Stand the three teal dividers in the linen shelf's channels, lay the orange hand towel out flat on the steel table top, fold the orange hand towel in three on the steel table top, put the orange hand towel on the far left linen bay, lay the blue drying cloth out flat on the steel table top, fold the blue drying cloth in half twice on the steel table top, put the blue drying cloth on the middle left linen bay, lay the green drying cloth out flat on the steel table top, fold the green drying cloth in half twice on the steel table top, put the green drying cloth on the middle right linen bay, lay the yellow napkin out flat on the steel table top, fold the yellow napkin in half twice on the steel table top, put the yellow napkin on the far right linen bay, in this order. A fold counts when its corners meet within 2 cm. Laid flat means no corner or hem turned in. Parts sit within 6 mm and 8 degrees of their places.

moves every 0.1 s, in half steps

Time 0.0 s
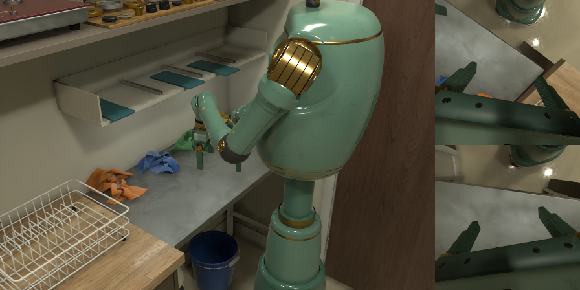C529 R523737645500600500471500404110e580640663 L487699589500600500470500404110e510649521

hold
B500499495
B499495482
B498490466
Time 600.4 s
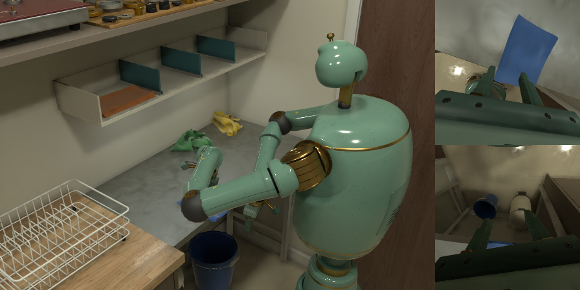C529 R528757571491596526460521411062e558678620 L483739589486594532544477587047e483685500

R510502531524480506495e506520500 L492504475524482498500
R510502531524480506500e508520500 L494504477525482500500
R507502529526478506500e508522498 L497506480525484500500
R507502527526478504500e508524498 L499506482524484498500
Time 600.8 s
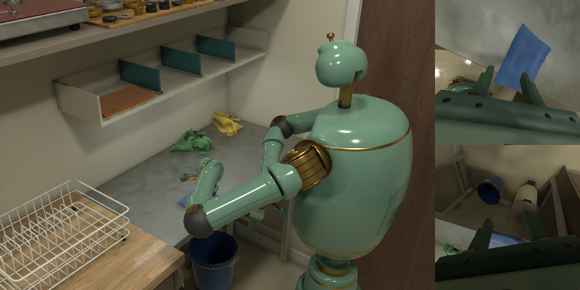C529 R530757578481589541474536410057e559683620 L481740584481586547533460586050e486688486

R506502525524478504496e510526499 L499506482524482498500
R506502525524478504500e513526501 L502506485525482500504
R505502526526478506500e512526499 L509508487523482500500
R502502524526478506500e508518498 L512508491522482498500
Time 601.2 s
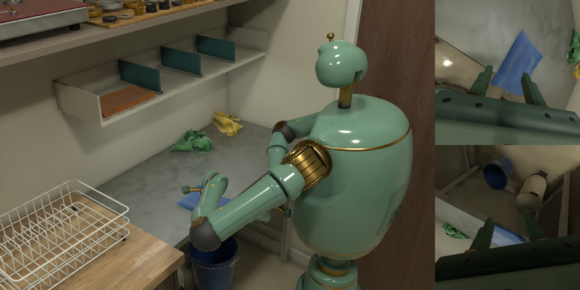C529 R531758583470580553487551415053e562688620 L482742581474577559521445581054e490691477

R502502524524478506500e508518500 L513508493524482498500
R500504525524478504500e513524503 L518512491525484500500
R496506526526478504500e513522503 L522514490525484500500
R494508526524478506500e516522504 L525516492525482500503
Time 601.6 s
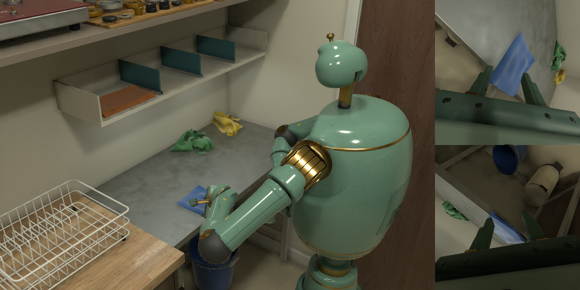C529 R531759589458568560499566425053e564693621 L486744579467566568510431572054e497696471

R493508529524478506500e517524510 L527518491525482500500
R493508529524478506500e515518509 L529522493525482500495
R490508527524478506500e512516507 L528524495525482500500
R490508525524478504500e517518508 L526524495525482500500
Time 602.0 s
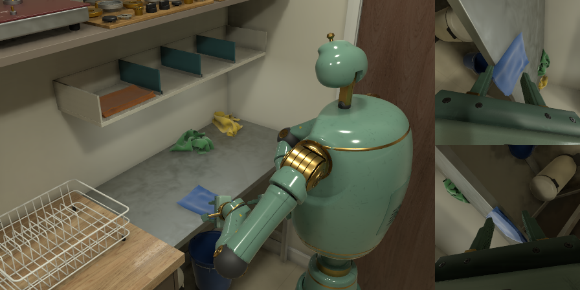C529 R529760594446556563506577437053e567697623 L491748578459554573502420560052e507706466

R489508523524478504500e517518510 L526524495525482500500
R487506522524478506500e512514505 L522524498525482500500
R485508520524478506500e509512504 L519524501525482500500
R482506517524478504500e507508502 L514524507525482500500
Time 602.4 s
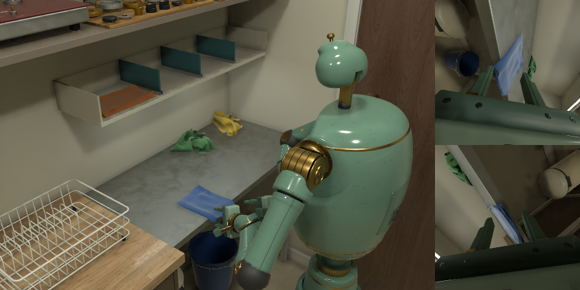C529 R526762599434542562511588454053e570700625 L496754577449541576494411544052e522716465

R479504516524478504500e505504503 L513526511523482500500
R477504516524478506500e502502501 L512526514523482500500
R475506515524478506500e502502500 L511526518525482500500
R474506513522480505500e502502501 L509524520522484498500
